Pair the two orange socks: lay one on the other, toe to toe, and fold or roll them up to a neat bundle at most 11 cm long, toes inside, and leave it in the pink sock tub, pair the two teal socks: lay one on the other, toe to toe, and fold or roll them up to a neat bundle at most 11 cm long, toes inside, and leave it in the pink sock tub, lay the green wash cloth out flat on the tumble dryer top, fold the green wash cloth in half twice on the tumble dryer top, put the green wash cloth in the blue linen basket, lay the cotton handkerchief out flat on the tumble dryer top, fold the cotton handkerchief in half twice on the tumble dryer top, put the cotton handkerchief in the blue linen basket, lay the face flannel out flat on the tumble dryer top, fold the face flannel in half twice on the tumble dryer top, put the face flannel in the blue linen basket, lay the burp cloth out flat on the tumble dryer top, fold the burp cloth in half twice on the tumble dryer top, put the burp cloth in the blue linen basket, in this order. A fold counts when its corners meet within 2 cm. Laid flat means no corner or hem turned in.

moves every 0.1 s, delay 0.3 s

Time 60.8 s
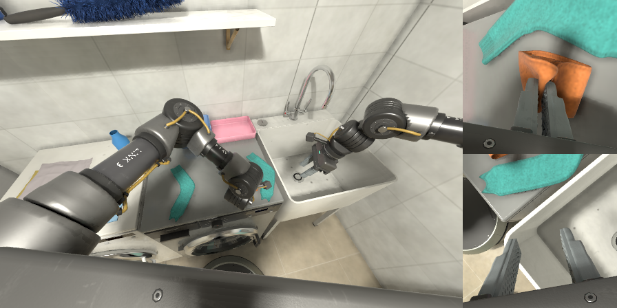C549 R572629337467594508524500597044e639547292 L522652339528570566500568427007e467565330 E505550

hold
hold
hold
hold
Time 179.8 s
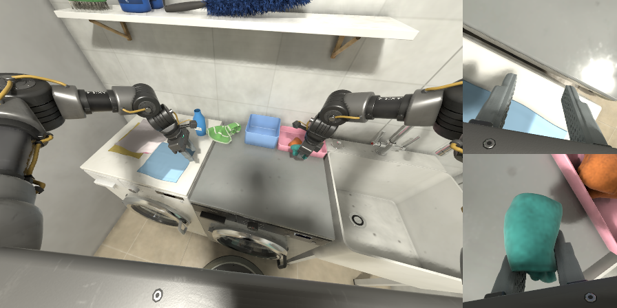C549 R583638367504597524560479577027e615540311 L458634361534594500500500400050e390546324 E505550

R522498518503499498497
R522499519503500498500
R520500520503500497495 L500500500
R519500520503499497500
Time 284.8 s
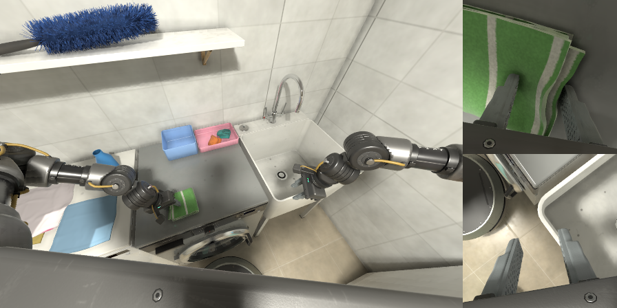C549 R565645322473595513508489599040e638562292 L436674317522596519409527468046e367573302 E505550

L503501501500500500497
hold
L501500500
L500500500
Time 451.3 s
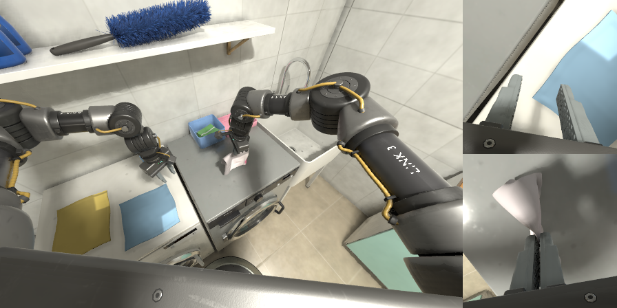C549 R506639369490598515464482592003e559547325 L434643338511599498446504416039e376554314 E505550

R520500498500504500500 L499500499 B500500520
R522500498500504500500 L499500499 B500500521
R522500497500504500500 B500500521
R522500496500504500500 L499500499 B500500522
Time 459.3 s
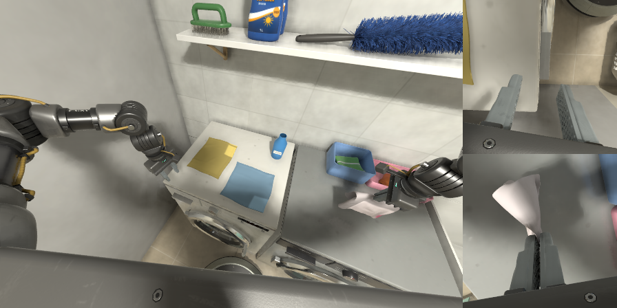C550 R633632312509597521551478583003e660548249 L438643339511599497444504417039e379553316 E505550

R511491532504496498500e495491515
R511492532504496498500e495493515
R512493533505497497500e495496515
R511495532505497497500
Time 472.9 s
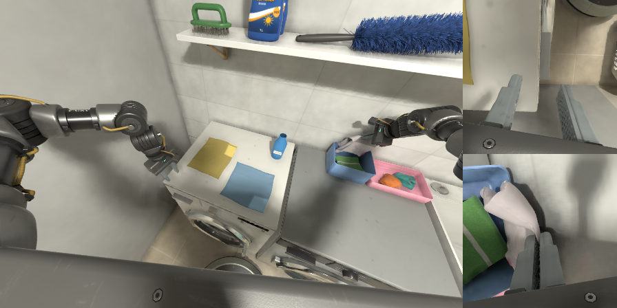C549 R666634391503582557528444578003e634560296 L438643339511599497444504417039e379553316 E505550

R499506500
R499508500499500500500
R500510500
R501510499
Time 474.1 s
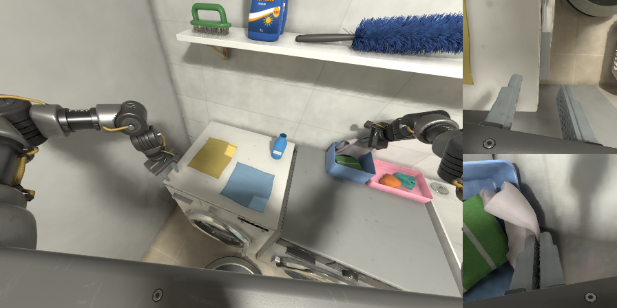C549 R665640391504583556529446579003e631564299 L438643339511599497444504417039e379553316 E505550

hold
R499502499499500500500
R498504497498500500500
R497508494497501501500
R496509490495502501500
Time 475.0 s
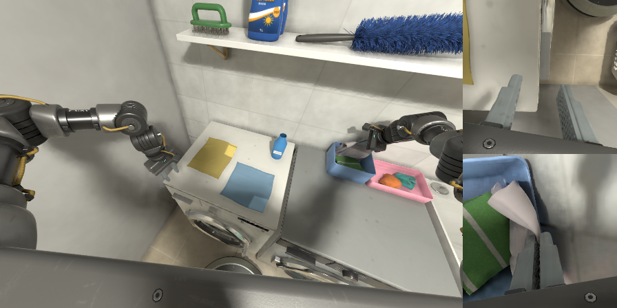C549 R664643388504586551531450581003e630564299 L438643339511599497444504417039e379553316 E505550

R492511485493502501500
R491511485492501501500
R492511485492501501500
R492512485492502501500
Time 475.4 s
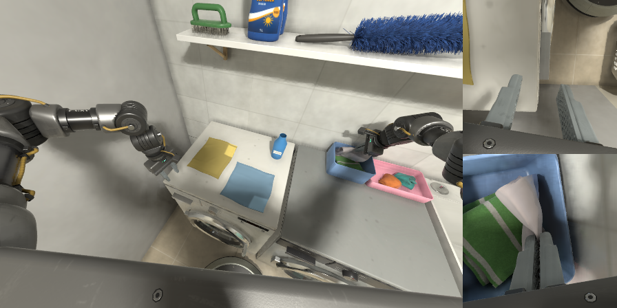C549 R661648381505590543533458585003e632563298 L438643339511599497444504417039e379553317 E505550

R492513485491502501500
R493512487491502501500
R494511488491501502500
R494512488492501502500
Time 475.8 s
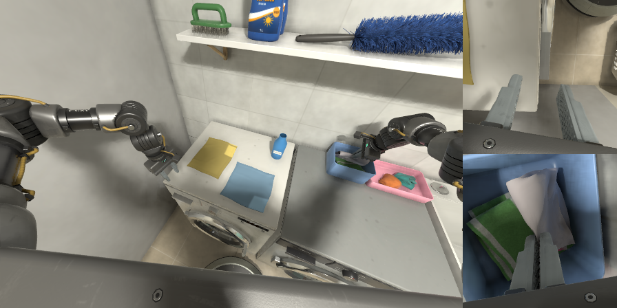C549 R657653375505595532536469588003e631564299 L438643339511599497444504417039e379553317 E505550

R494513488492501501500
R495513487492501501500e485508509
R496510491494500501500e487507507
R498506495e491508505
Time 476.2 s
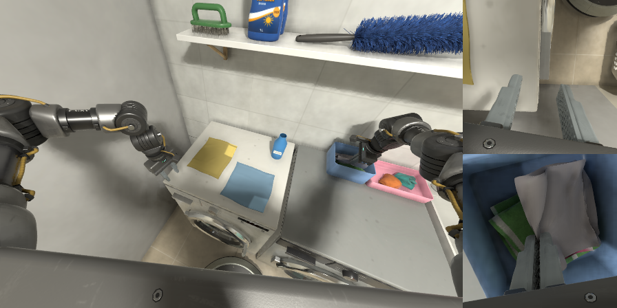C550 R655658370503598520538480590003e625567303 L438643339511599497444504417039e379553316 E505550

R499503498499500500500e494506503
R500501498e499502501
Re499501501
Re499501500
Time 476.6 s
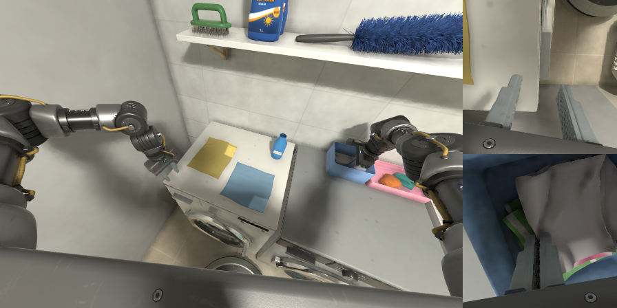C549 R653662367502599513538487591003e620571306 L438643339511599497444504417039e379553316 E505550

Re500500500
hold
hold
hold
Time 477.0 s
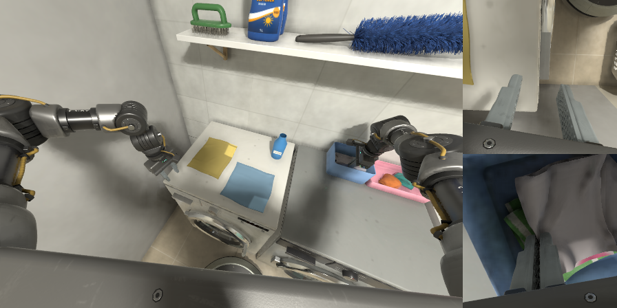C549 R653662366502599513538487591003e619572307 L438643339511599497444504417039e379553316 E505550

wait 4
R500500498499500501500
R500501497
R498503497498500500500
R497503497498500500500
R497503497498500501500
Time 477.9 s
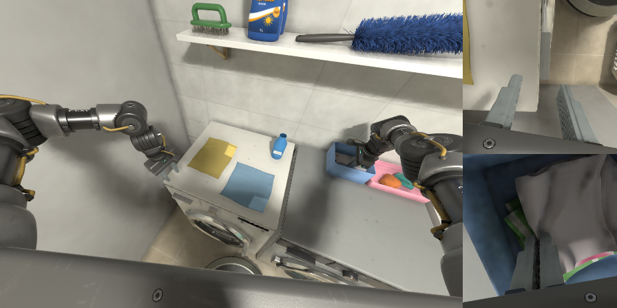C549 R653662366501599513539488591003e619572307 L438643339511599497444504417039e379553316 E505550

R499502497
hold
hold
R500500500500500500514
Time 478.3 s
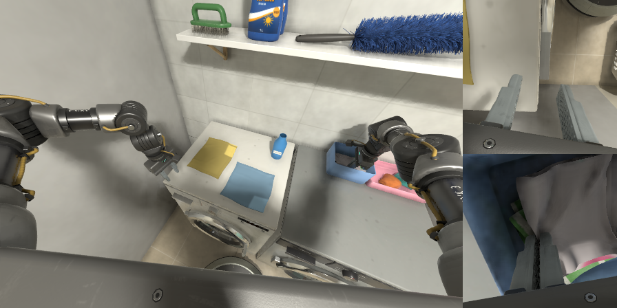C549 R653663365501599510539491592003e617573308 L438643339511599497444504417039e379553316 E505550

R500500500500500500507
R500500500500500500514
R501499501
hold
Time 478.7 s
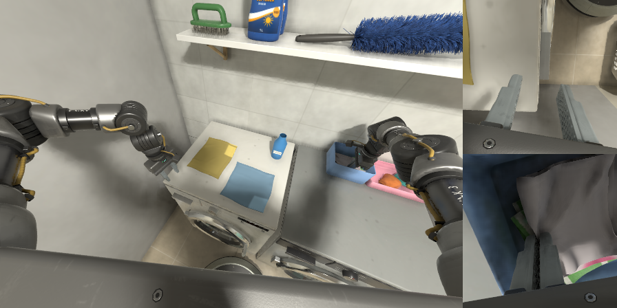C549 R652664365500600510539491592003e617574308 L438643339511599497444504417039e379553317 E505550

R500498501
R499498500
R500495500
R500492499
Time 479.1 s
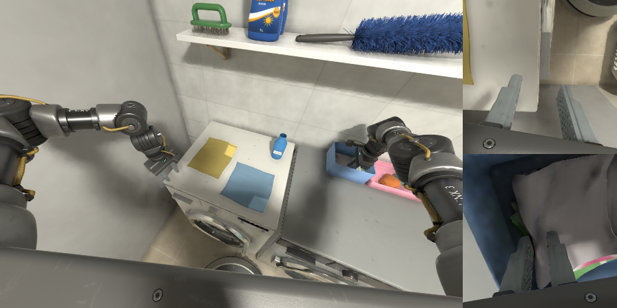C549 R653663365500600510539491592017e616574308 L438643339511599497444504417039e379553316 E505550

R500486498501500499500
R499481497502500499505
R499477497503500499500
R500476497504500499506
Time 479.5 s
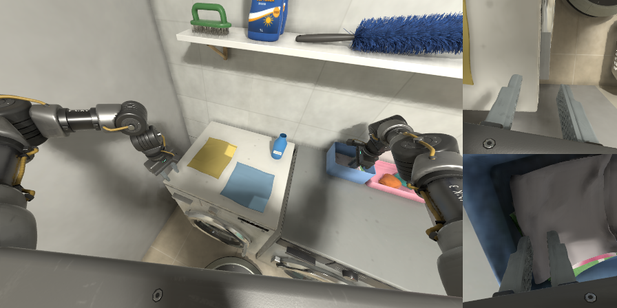C549 R653662365500600510539491592017e617572308 L438643339511599497444504417039e379553316 E505550

R501477498506500498500
R502478499506500497505
R503479499507500497500e523483477
R504480500507500498500
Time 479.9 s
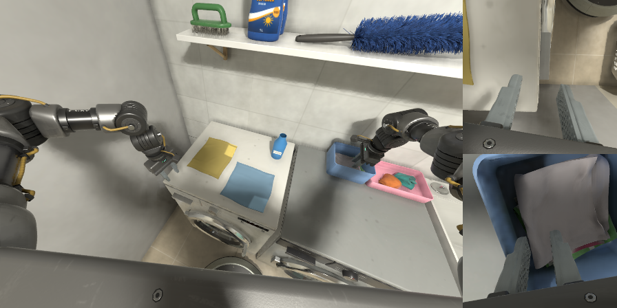C549 R652653364502599514539486591023e630562300 L438643339511599497444504417039e379553317 E505550

R504485499505500498500
R503491500503500499500
R502495501502500499500
R501498501501500500505
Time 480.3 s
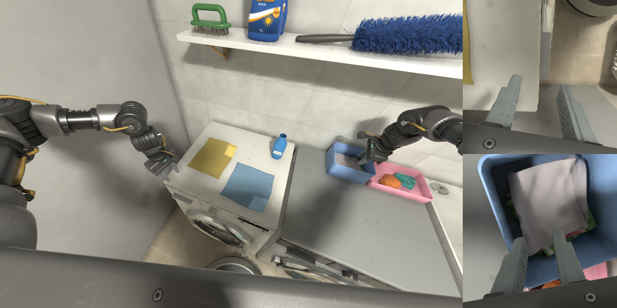C549 R654644364506597524538476589028e640555290 L438643339511599497444504417039e379554316 E505550

R499500500
hold
R500500499500500500497
hold
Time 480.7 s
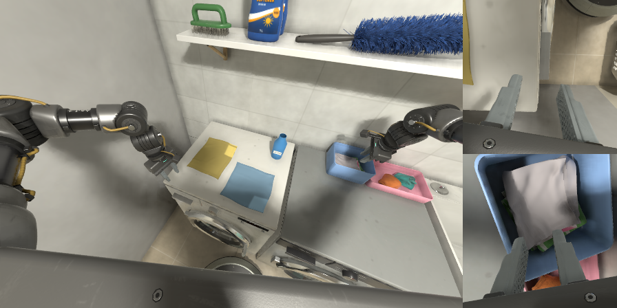C549 R655642364508596527538472588028e642554288 L438643339511599497444504417039e379554316 E505550

hold
hold
R495500498 L502500499500499500500
R489500495499499501500 L506501498500497499500
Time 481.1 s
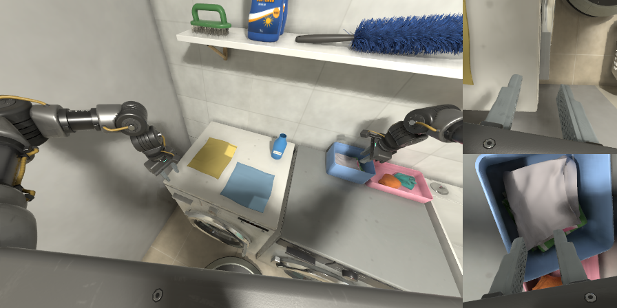C549 R655642364507596527538472588030e642554288 L438643339511599497444504417039e379554317 E505550

R480500490499499502504 L512502497499495498500
R472500487498500502503 L516503497499493497504
R463501483498500503500 L520503497499491497500
R458501482498499503500 L522504496499491497500
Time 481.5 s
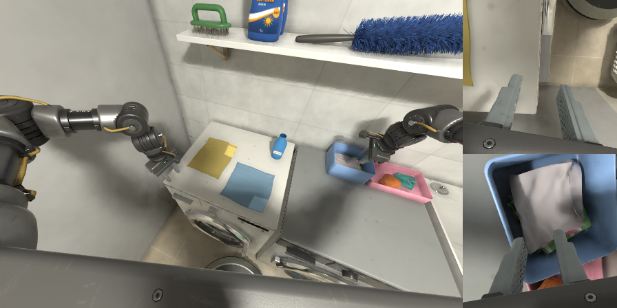C549 R651642362506596526537473589030e643554287 L439643339512599497446504416039e379554317 E505550

R457501481498499503500 L522505496499491497500
R455501481497499504500e501497499 L522506497500492497497
R455502481 L521506497500492497500
R456501481498500503503 L521505497499493497500
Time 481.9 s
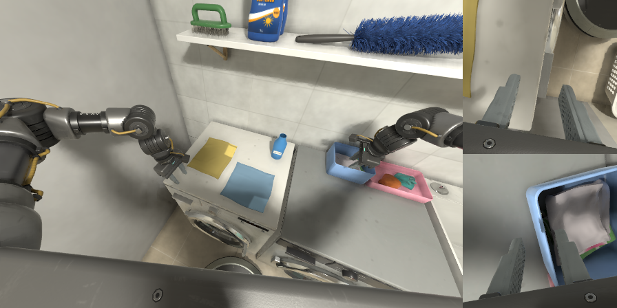C549 R636642355503597524538477590033e646554283 L448645338516599497457505410043e382557319 E505550

R456502480498500503500 L520505497499494498500
R456502482498500504500 L520506498500496499500
R456504481498499503500 L520505498500498499500
R456505481498499503500e492503511 L520505499
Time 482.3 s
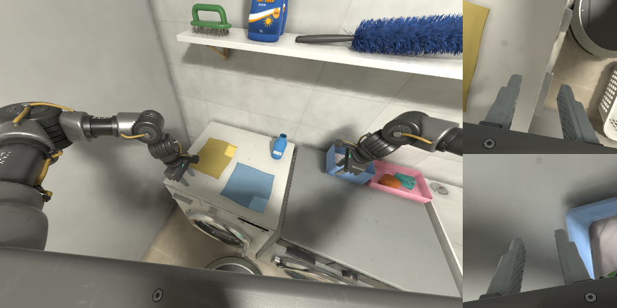C549 R617643347499598521538481590036e646554282 L457648336521598498468505405040e387560321 E505550

R456505482499500503500e490503513 L519505500
R456505482499500503500e488505515 L518505499
R456506481499499502504e487505517 L518506499501501500500
R457507481499499502500 L518505500e516504507
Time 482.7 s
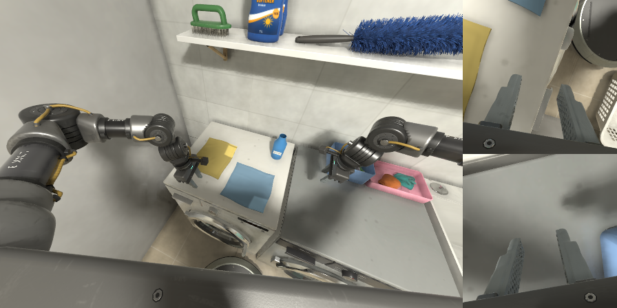C549 R599645339495598519539484591036e644556286 L465650336521598499470505405040e393564325 E505550

R457507482499500502500 L518505500e517502507
R456508481499500503500 L518505500e516503506
R457508482499499503500 L517506500e515505505
R457508482499499502500 L517506499500501500500e516504505
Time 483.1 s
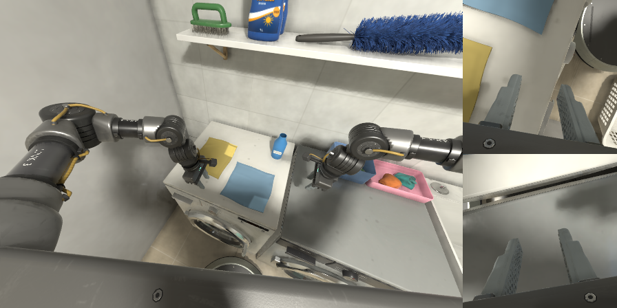C549 R580647331492598518539486591040e638557292 L473652336521598499470506405040e400565328 E505550

R456510482498500502500 L517507499
R456511483498500503500 L517508499501501500500
R456512485499500504500 L518509499
R457515486499499504500 L519511498501501499500
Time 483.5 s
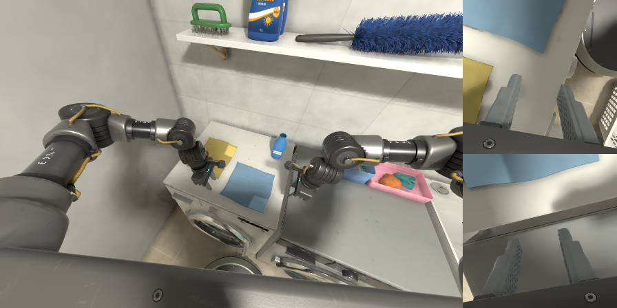C549 R562650324489598517539489592040e628561302 L480654336521598499469506405040e407567330 E505550

R459520489 L518515496
R462524493 L517520494
R468527496 L514522496
R476526498 L510522496
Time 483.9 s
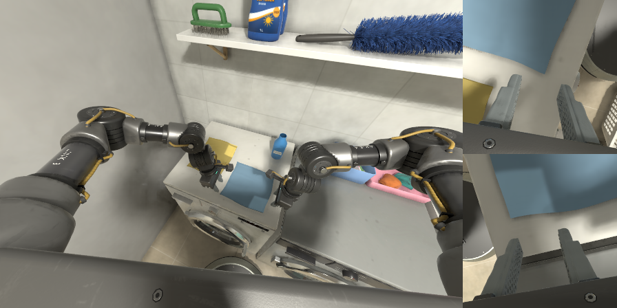C549 R544656318484598515539492592040e615569310 L488659335522598500468507406040e415570332 E505550

R487521499 L507517498
R495514499e495509499 L503511499
L501505499
L500502499
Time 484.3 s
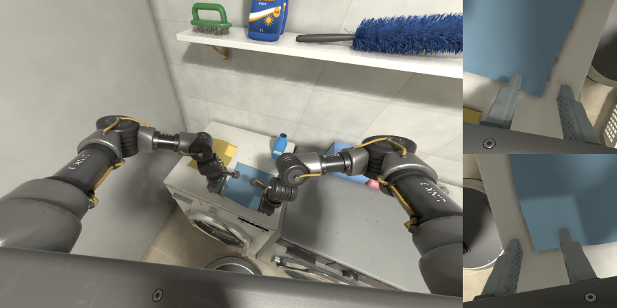C550 R532667316484598514539493592040e602579314 L494668333522598500468507406040e421577331 E505550

R500500500
hold
hold
R501502500 L500501500
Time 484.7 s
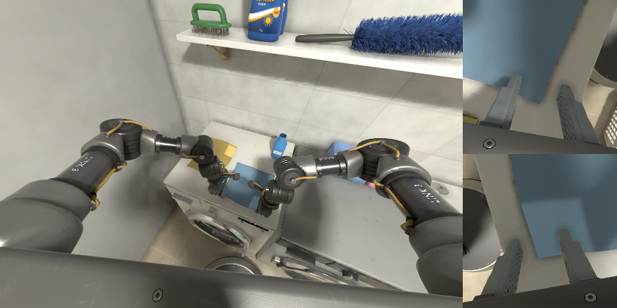C549 R531670316484598515538493592040e600582314 L494670333522598500468507406040e422579331 E505550

R500504500 L500503501
R500506500 L500506501
R500508500 L501509501
R501510501 L501510501
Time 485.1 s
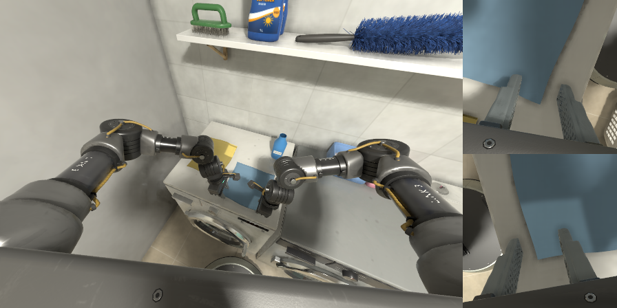C549 R531670316484598515538493592040e600582314 L494670333522598500468507406040e422580331 E505550

R501510501 L501510501
R501507500 L500507500
R500505500 L500505500
hold
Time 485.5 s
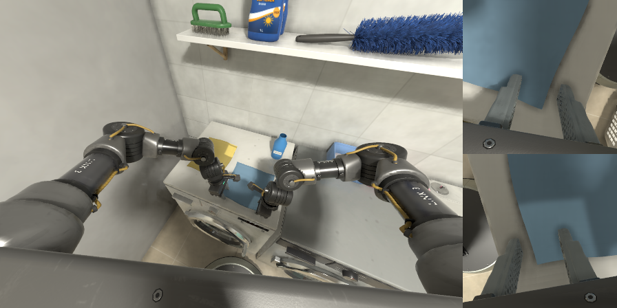C549 R531674316484598515538493592040e600585313 L494674334522598500468507406040e422582330 E505550

hold
R500501500500500500497 L500501501500500500497
R501501501 L501501502
R501501502 L501501503
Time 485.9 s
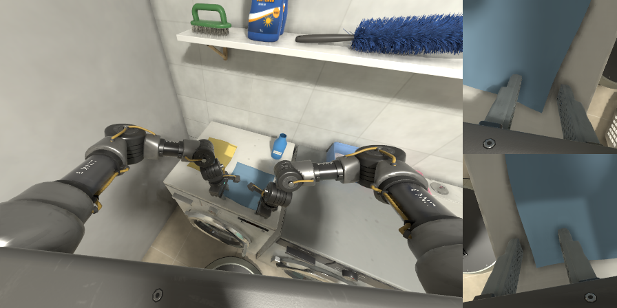C549 R531676317484598515538493592040e601586312 L494676334522598500468507406040e423583330 E505550

R501501503 L501501504
R501500503500500500497 L501501503500500500497
R502500504 L501501504
R501500503500500500497 L501500503500500500497
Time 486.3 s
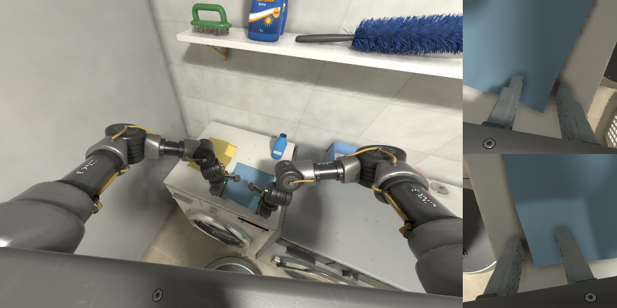C549 R532676317484598514538493592037e601586312 L494676335522598500468507406038e423583330 E505550

R501500503 L501500503
R501500503500500500497 L501500503500500500497
L501500503
R501500502500500500497 L501500502500500500497
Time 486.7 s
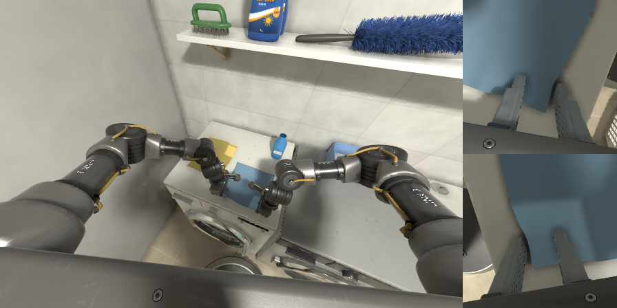C549 R532676318484598514538493592031e601586312 L495676335522598499468507406032e424583330 E505550

R501500502 L501500502
R501500502500500500497 L501500502500500500497
R501500503 L501500503
R501500503500500500497 L501500503500500500497
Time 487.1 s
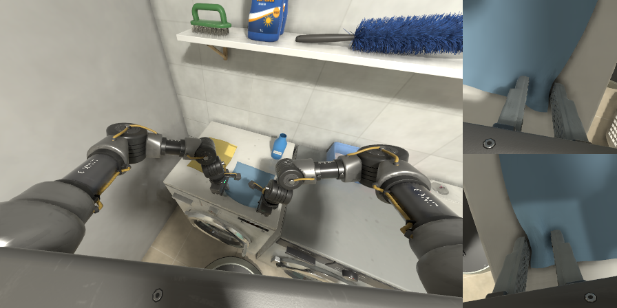C549 R533676319484598515538493592025e602586312 L495676336522598499468507406026e424583330 E505550

hold
R501500502500500500497 L501500501500500500497
L501500501
R500500501500501500497 L500500501500500500497
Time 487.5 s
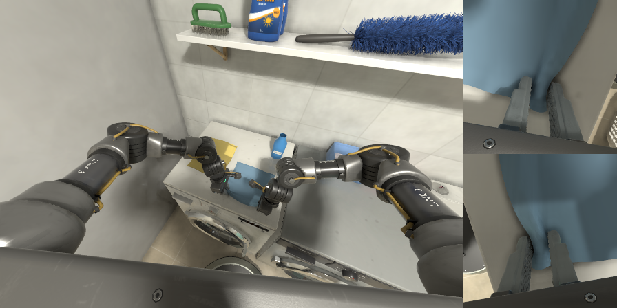C549 R533676320484598515538493592019e602585312 L495675338522598500468507406020e425582330 E505550

hold
R500500500500500500497 L500501500500500500497
hold
R500500500500500500497 L500500499500500500497
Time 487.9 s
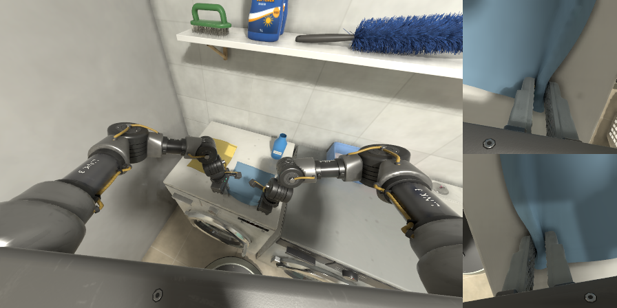C549 R533675320484598515539493592013e602585312 L496675338522598500468507406014e425582330 E505550

hold
hold
hold
L500501500500500500497
